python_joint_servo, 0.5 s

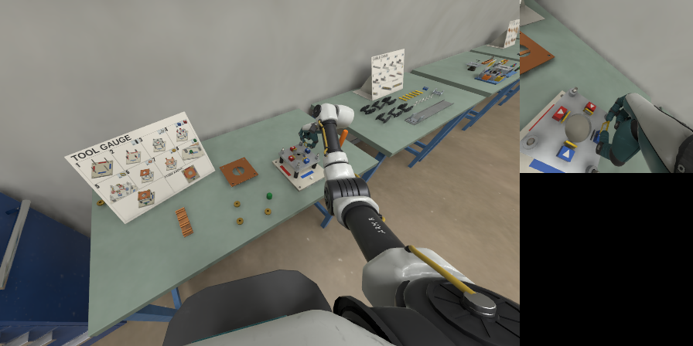R joints 51 19 57 30 -76 -29, 655 -367 976, 0 0 -100, 95 32 0, 9, tips 18 29 106, 18 63 108, 6 44 66, -10 41 60, -21 41 54. Torso joints 402. Base. Head -12 48. Camera 75 -21 1502, 64 -14 -75, -21 -98 0
arm.servo_j([0.898, 0.335, 0.993, 0.529, -1.330, -0.501])
arm.gripper.move(0.009)
arm.move_thumb(0.018, 0.029, 0.106)
arm.move_index(0.018, 0.063, 0.108)
arm.move_middle(0.006, 0.044, 0.066)
arm.move_ring(-0.010, 0.041, 0.060)
arm.move_little(-0.021, 0.041, 0.054)
torso.move(0.402)
base.move(0.000, 0.000, 0.000)
head.move(-0.210, 0.838)

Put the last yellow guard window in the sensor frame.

arm.servo_j([0.873, 0.335, 0.944, 0.538, -1.264, -0.526])
arm.gripper.move(0.005)
arm.move_thumb(0.017, 0.031, 0.105)
arm.move_index(0.019, 0.059, 0.106)
arm.move_middle(0.006, 0.044, 0.067)
arm.move_ring(-0.010, 0.041, 0.059)
arm.move_little(-0.021, 0.041, 0.053)
